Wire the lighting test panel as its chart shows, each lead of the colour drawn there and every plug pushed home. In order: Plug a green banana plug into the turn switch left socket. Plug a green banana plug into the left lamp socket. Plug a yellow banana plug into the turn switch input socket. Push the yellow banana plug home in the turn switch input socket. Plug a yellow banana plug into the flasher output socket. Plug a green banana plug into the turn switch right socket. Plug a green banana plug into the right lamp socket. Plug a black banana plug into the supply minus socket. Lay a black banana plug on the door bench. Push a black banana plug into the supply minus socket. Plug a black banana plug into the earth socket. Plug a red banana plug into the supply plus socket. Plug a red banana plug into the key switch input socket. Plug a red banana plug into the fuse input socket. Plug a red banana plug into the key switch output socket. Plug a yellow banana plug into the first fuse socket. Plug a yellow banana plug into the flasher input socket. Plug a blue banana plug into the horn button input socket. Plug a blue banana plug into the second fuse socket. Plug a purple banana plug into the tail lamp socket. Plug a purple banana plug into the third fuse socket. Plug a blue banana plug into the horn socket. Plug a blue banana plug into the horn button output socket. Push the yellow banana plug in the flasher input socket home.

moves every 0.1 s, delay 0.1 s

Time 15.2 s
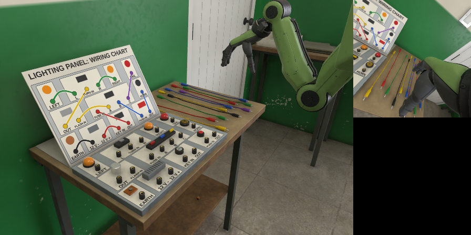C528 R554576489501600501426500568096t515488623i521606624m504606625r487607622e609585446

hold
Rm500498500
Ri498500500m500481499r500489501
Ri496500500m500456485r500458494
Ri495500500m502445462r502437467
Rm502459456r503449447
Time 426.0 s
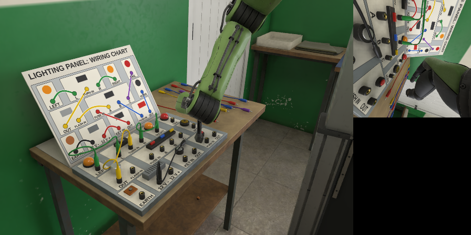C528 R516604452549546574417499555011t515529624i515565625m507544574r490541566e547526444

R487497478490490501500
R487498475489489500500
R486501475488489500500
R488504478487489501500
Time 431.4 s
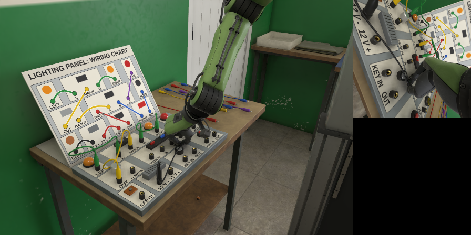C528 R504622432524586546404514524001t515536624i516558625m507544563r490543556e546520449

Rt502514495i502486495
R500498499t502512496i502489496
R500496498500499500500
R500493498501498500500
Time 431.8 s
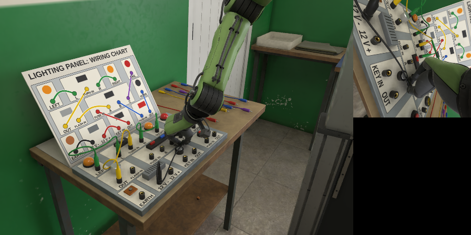C528 R504621431524586546404514524001t515536624i516558625m507545563r490543556e546520449

R500491497501497500500
R500488496501497500500
R499487495502496500500
R499487495502496500500
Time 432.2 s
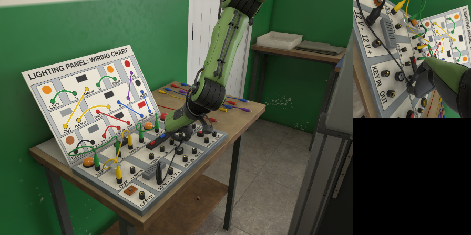C528 R504617430522585548403514520001t515536624i516558625m507545563r490543556e545518450

R500487495502496500500
R500490496501497500500
R500494498501498500500
R500497499
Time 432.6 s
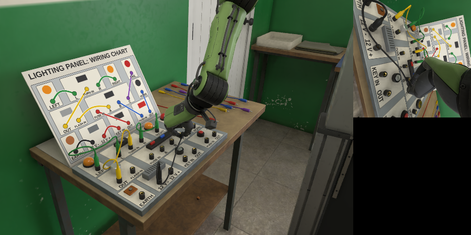C528 R503612428519584551402513515001t515536624i516558625m507545562r490543556e543515452

hold
hold
R500498498500499500500
R500495495499497500500
R499490490497494500500
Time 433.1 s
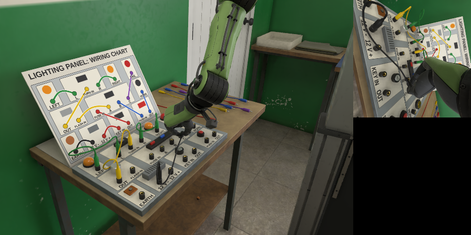C528 R503612428519584551402514514001t515536624i516558625m507545562r490543556e542514452

R499486486496492500500
R500483482495489499500
R499481480495488499500
R498480478495487499500
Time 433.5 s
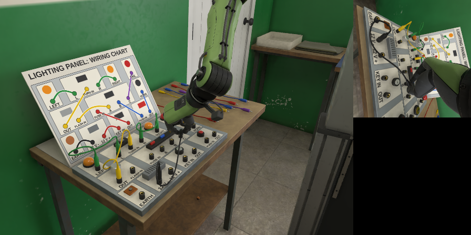C528 R503606422513586549401514502001t515536624i516558625m507545562r490543556e537508454

R497480477495486499500
R496481476496485498500
R495482475496486498500
R494484473495487499500
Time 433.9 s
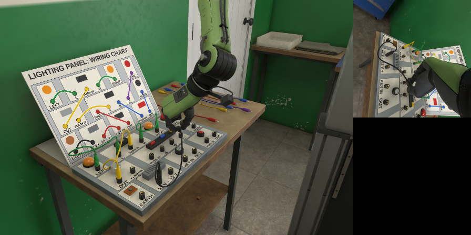C528 R501597412505589545403516480001t515536624i516558625m507545562r490543556e526497452

R493486471495487499500
R491488470495487499500
R489491470494489499500
R488495471493491498500
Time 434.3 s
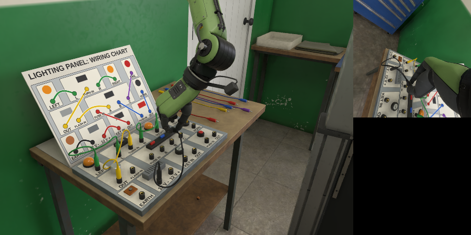C528 R498591399498592538409515460001t515536624i516558625m507545562r490543556e514488445

R487498471491492498500
R485502472489495497500
R484506475487497495500
R485510480485500494500t502513496i502487496
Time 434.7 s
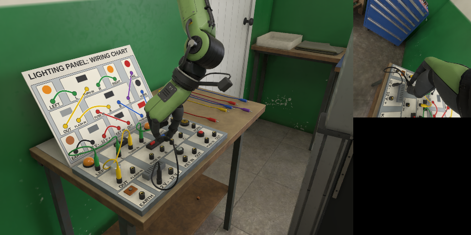C528 R493590386498597526415512449001t515536624i516558625m507545562r490543556e508485440

R486511485485502494500t502516494i502484494
R488512490485504494500t502518493i503482492
R489511493485505493500t503521492i504479491
R490511495485506493500t503523490i504477489
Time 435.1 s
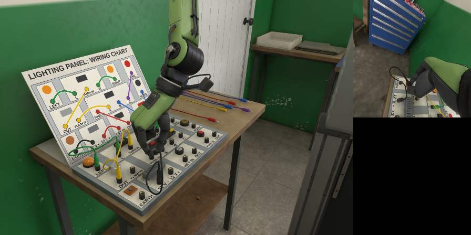C528 R487594379507600505415509448001t515536624i516558625m507545562r490543556e511488442

R490511496485506494500t502516494i503484494
R491511497485506494500t501511496i501489496
R493510498485505494500t502511497
R494509499485505494500
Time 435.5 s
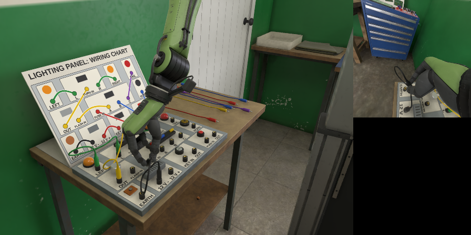C528 R483598376517597482411507454001t515536624i517558625m507545562r490543556e517496445

R494508500486506494500
R494508500486506494500
R495508500485506495500
R495508501485506495500
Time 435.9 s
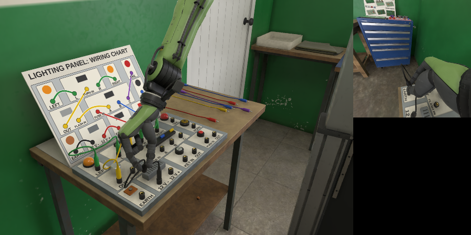C528 R480601375523589460408505460001t516535624i516558625m507545562r490543556e523504446

R496507501485506495500
R497506501487505496500
R498506500489504497500
R499504500491504498500
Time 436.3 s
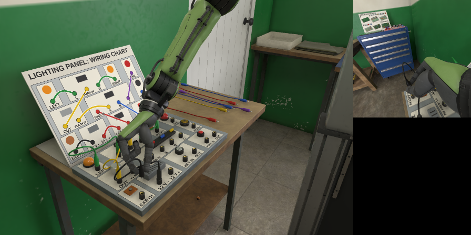C528 R479603375525576440406504466001t516535624i516558625m507545562r490543556e529514444

R499503500493503498500
R499502500496502499500
R499502500498501499500
R499501500499500499500
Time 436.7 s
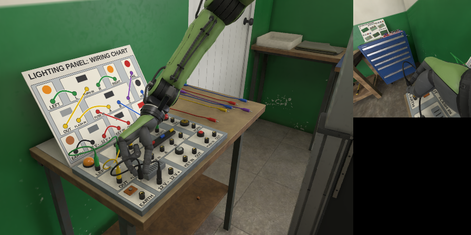C528 R478604375523569431405503470001t516536624i516558625m507545562r490543556e532519442

hold
hold
Rt500512496
hold
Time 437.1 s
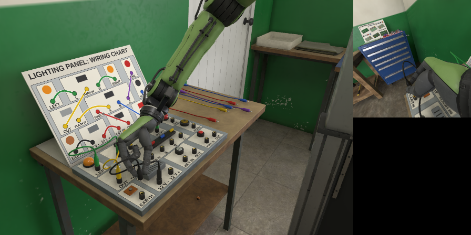C528 R478604375524568431405504470001t516536624i516558625m507545562r490543556e532520442

hold
hold
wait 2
R501499500
R501500500499500500500
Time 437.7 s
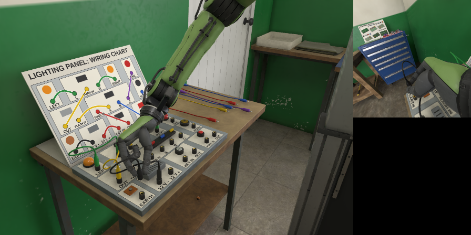C528 R478604375524568431405504470001t515536624i516558625m507545562r490543556e532520442

R500502500498501500500
R500504499498502500500
R501506499497502500500
R501508500497502500500
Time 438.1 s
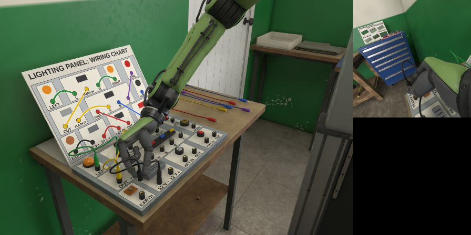C528 R478605375523566429404503472001t515536624i516558625m507545562r490543556e533521441

R501509500496503501500
R501509500496503501500
R501509500497503500500
R502508500497503500500
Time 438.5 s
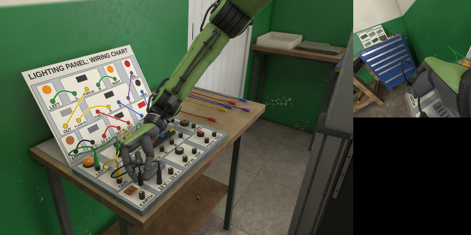C528 R478608375520562424403501475001t515536624i516558625m507545562r490543556e536526437

R501506500
R501504500499501501500
hold
hold
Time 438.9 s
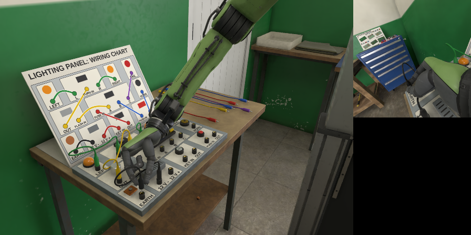C528 R478611375518560422403500478001t515536624i516558625m507545562r490543556e537530434

hold
R500501500499501500500
hold
R501503500499501500500
R501505500499502500500
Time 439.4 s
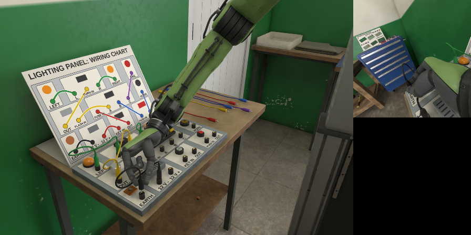C528 R478611375518560422402500478001t515536624i516558625m507545562r490543556e537530434

R501505500499502500500
R500504500499502500500
R501505500t501513496i502487496
R501506500500502500500m500500501
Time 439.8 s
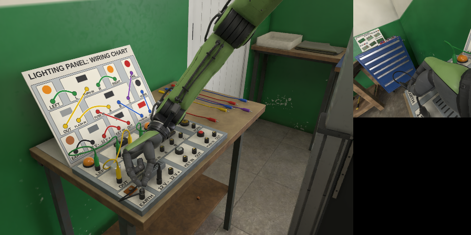C528 R478613375516558420402500480000t516541622i517552623m507545562r490543556e538532432

R501506500t499497502i499504502m499498512r500497511
R501505500t499499502i500500502
R500504500500501500500t499501501
R500505500500502500500t500504500i501495499
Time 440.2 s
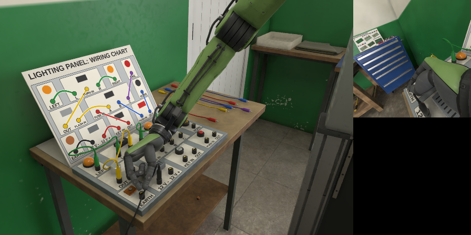C528 R479615375514559420402500482000t516540624i516555626m506543572r490540564e539534430

R501505499t500505500i501493498
R501505499t500506500
R501504500500501500500
R501504498t498508497i501492498r500500499
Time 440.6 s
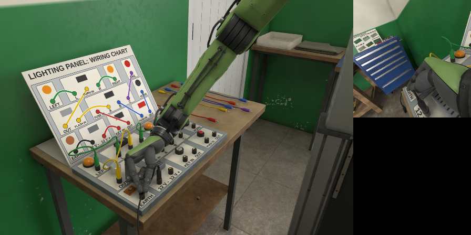C528 R479617376513558420401500484000t517541626i517553626m506543574r490540566e539535428

Rt499519492i504480491m500500497r500500497
Rt500530487i506470485
Rt500532485i506469483m500500497r500500497
Ri506470484m500500497r500500497
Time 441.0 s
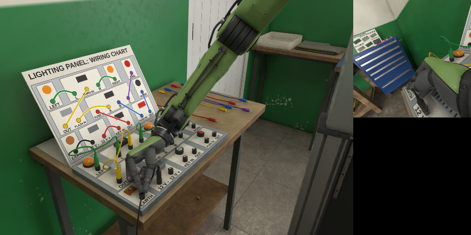C528 R479617376513558420401500485000t519543625i517551626m506543572r490540564e540535428

Rm501500497r500500497
Rm501500497r500500497
Rm500500497r500501497
Rm500500497r500501497
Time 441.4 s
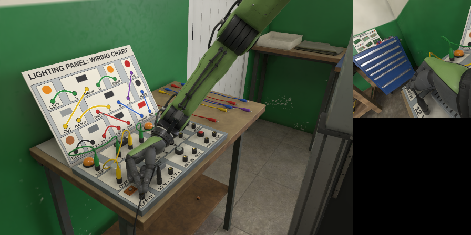C528 R479617376513558420401500485000t519544625i517552626m507543569r490540560e540535428

Rm500500497
Rm500500497r500501498
Rm500501498
R499502499m500501498r500501499
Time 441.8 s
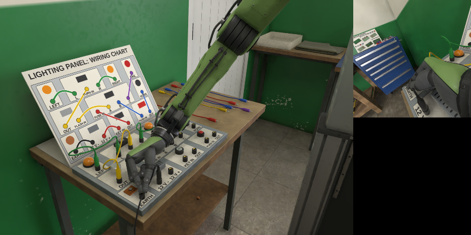C528 R479617376513558420401500485000t519544625i517552626m507543565r490541557e540535428

Rm500501499r500501499
Rm500501499r500501499
hold
hold
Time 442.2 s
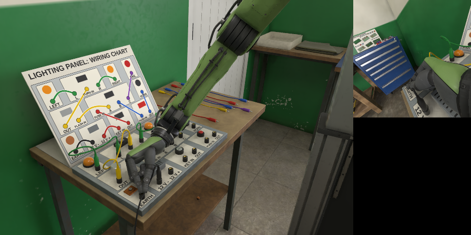C528 R479617376513558420401500485000t519544625i517552626m507545563r490543556e539535428

hold
hold
hold
hold
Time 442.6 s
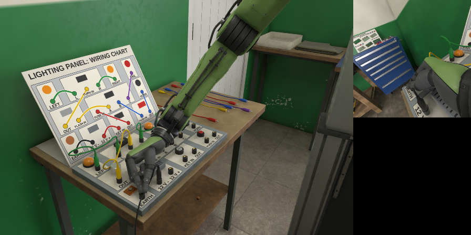C528 R479617376513558420401500485000t519544625i517552626m507545563r490543556e540535428

hold
hold
hold
hold
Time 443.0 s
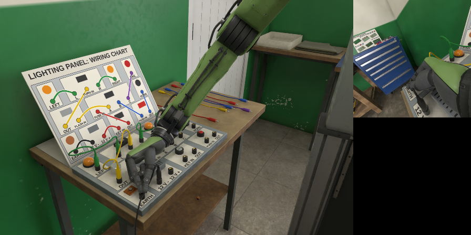C528 R479617376513558420401500485000t519544625i517552626m507545563r490543556e540535428

hold
hold
hold
hold
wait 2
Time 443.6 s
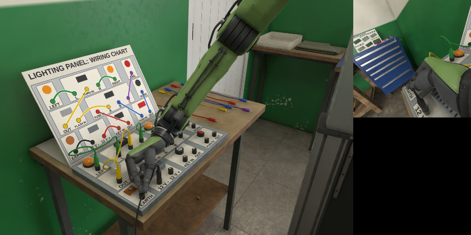C528 R479617376512558420401500485000t519544625i517552626m507545563r490543556e540535428

hold
hold
hold
hold
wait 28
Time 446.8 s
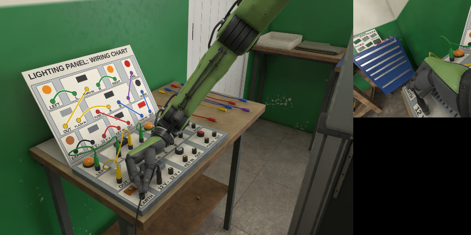C528 R479617376513558420401500485000t519544625i517552626m507545563r490543556e540535428

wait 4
R499501498500500501500
R498498498499499501500
R497494497499498501500
R497489497498497502500t500531486
R497484499497495503500t500522490i505477489m500499503r500499502
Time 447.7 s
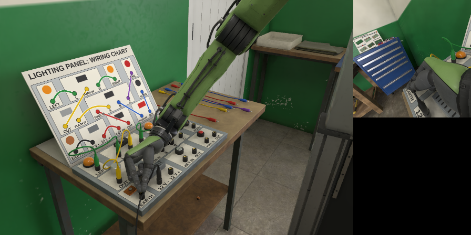C528 R478615375513557419402498483000t518544625i517552626m507545563r490543556e539535428

R497480502497494503500t498508496i501491496m500499506r500499505
R497479507499493503500t498489499i499509500m500498508r500500507
R497479512500492503500t498496499i500502500m500499508r500500507
R498480516502491503500t498489500i499510500m500500506r500499505
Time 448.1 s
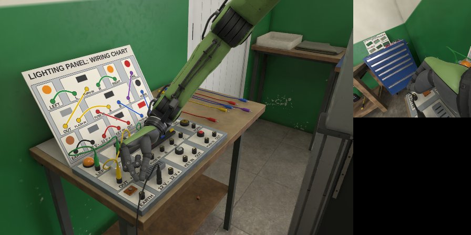C528 R477607377519556419404494473000t517540624i516555625m507543570r490542561e536531432

R500483519504491503500t499490500i499509500m500500502r500498504
R504487521507491502500m500501501
R507492521508492502500
R510500520509495501500
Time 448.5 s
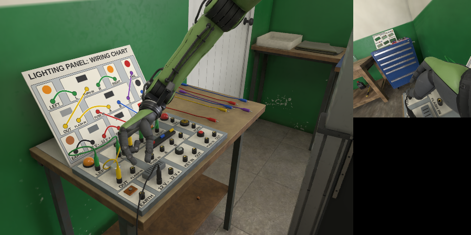C528 R478601385527563427409493460010t515529624i515564625m507544574r490540566e532522439

R512506518509497500500
R514510513508500499500
R514513508507502499500
R513515502505503500500
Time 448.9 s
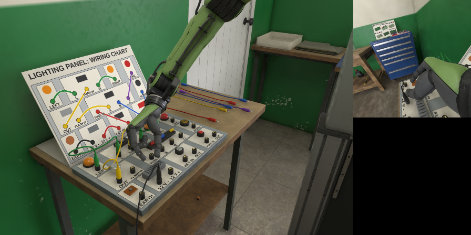C528 R484605392529571436410498457011t515528624i515565625m507544574r490540566e532517444

R510516498503504500500
R507515494502505500500
R505513492501505500500
R503510492500504500500
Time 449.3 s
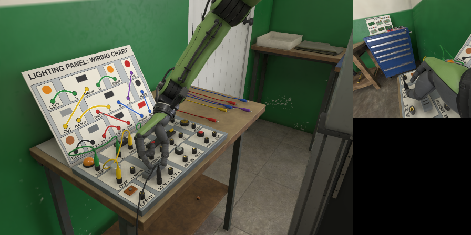C528 R487611391525574438407500463011t515528624i515565625m507544574r490540566e537520445

R502508493500504500500
R502506494
R501504496500502500500
R500502497
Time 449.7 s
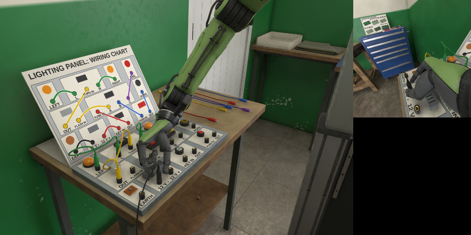C528 R488615388522574436406500467011t515528624i515565625m507544574r490540566e539523443

R500502498
hold
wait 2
R501499500
R501497499
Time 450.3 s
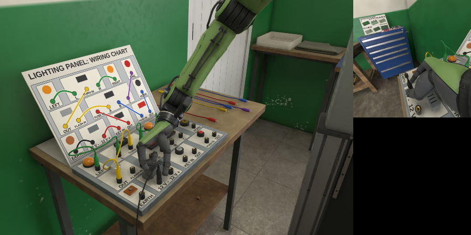C528 R488615387522574436405500468011t515528624i515565625m507544574r490540566e540524442

R500497499500499500500
R500497500
hold
hold
